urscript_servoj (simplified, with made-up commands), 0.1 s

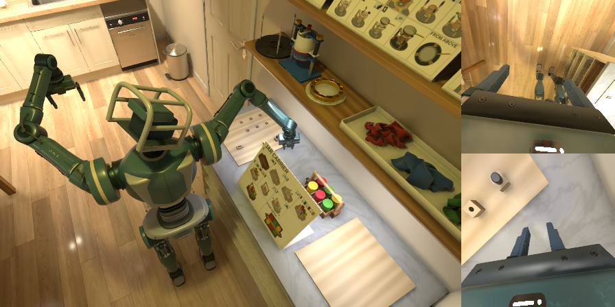R joints 112 51 110 92 91 48 -120, 80 -711 70, 9 -22 -97, -44 -88 16, 34. L joints 114 35 -85 65 100 -115 33, 530 262 418, 0 0 -100, 0 -100 0, 110. Torso joints 472. Base. Camera -657 35 1274, 55 -28 -79, -44 -90 1
right: servoj([1.9615, 0.8897, 1.9258, 1.6108, 1.5916, 0.8438, -2.1015])
right: rq_move(175)
left: servoj([1.9850, 0.6141, -1.4826, 1.1288, 1.7528, -2.0074, 0.5706])
left: rq_move(0)
set_torso([0.472])
set_base([0.000, 0.000, 0.0000])

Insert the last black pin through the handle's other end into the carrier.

right: servoj([2.0937, 0.8951, 1.9346, 1.6862, 1.8202, 0.8566, -2.2187])
